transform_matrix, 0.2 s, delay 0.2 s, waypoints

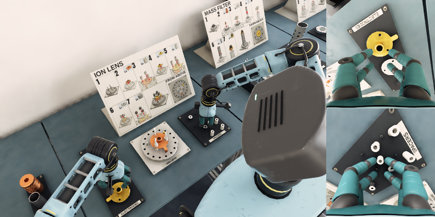R 441 -223 25, 0 0 -100, -76 64 0, 16, tips 19 -16 131, 19 16 131, -19 16 131, -19 -16 131. L 407 226 69, 0 0 -100, 48 88 0, 32, tips 18 24 131, 19 -24 131, -19 -24 131, -19 23 131. Base. Camera 11 264 892, 54 -34 -77, -57 -82 -4
right matrix: -0.644 -0.765 -0.003 0.441 -0.765 0.644 -0.001 -0.223 0.003 0.002 -1.000 0.025; gripper: 0.016; thumb: 0.019 -0.016 0.131; index: 0.019 0.016 0.131; middle: -0.019 0.016 0.131; ring: -0.019 -0.016 0.131
left matrix: -0.879 0.477 0.001 0.407 0.477 0.879 0.002 0.226 0.000 0.003 -1.000 0.069; gripper: 0.032; thumb: 0.018 0.024 0.131; index: 0.019 -0.024 0.131; middle: -0.019 -0.024 0.131; ring: -0.019 0.023 0.131
base: 0.000 0.000 0.000

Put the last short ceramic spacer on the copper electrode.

right matrix: -0.637 -0.771 0.003 0.441 -0.771 0.637 0.002 -0.222 -0.003 -0.001 -1.000 0.025; gripper: 0.000; thumb: 0.019 -0.011 0.131; index: 0.019 0.010 0.130; middle: -0.019 0.010 0.130; ring: -0.019 -0.009 0.130
left matrix: -0.879 0.477 0.001 0.406 0.477 0.879 0.001 0.227 -0.001 0.002 -1.000 0.069; thumb: 0.018 0.025 0.131
base: 0.000 0.001 0.000
